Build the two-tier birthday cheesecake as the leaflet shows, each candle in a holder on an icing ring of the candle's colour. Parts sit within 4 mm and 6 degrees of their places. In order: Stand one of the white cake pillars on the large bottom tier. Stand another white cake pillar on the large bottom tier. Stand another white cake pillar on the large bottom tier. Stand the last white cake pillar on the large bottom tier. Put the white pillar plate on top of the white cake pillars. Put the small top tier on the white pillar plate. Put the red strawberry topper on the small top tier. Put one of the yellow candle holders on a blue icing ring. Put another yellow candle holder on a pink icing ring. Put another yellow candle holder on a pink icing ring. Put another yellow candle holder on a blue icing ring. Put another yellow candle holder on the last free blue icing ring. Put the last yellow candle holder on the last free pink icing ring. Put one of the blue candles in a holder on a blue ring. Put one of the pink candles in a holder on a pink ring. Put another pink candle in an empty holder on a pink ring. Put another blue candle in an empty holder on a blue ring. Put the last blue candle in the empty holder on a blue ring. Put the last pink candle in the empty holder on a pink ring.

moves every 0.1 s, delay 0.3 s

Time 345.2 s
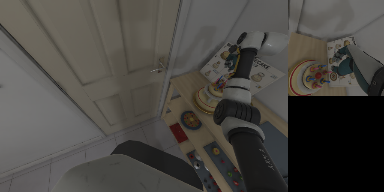C553 R623600373512599501514498599016t515531625i524562625m507562625r491540566l479540559e574581287

R490491465t500466498i500533499m500534500
R488490459
R488490456i500510498
R488490458
R489491463
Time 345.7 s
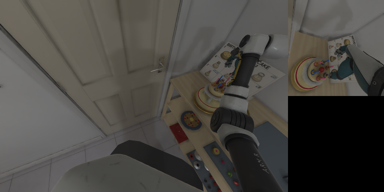C553 R620598363512599501514497599079t515500625i524595626m507592626r491540566l479540559e574590282

R491493472i500503499
R493495481
R496497491
hold
hold
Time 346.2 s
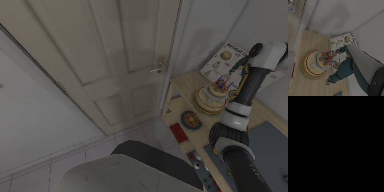C553 R615594344512599502514497599096t515488623i524602626m507606625r491540566l479540559e575602274

hold
R498497499
hold
hold
hold
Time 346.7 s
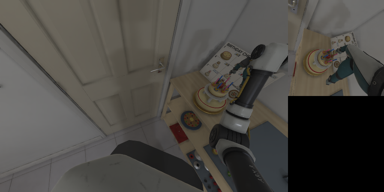C553 R614594342512599501514498599096t515488623i524604625m507606625r491540566l479540559e575602273

hold
hold
hold
hold
hold
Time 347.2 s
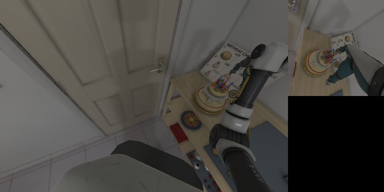C553 R614593342512599501514498599096t515488623i524604625m507606625r491540566l479540559e575602273

hold
hold
hold
hold
hold
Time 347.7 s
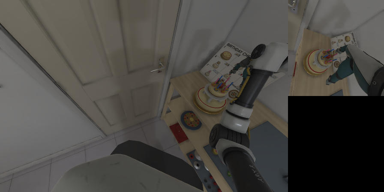C553 R614593342512599501514498599096t515488623i524604625m507606625r491540566l479540559e575602273

done
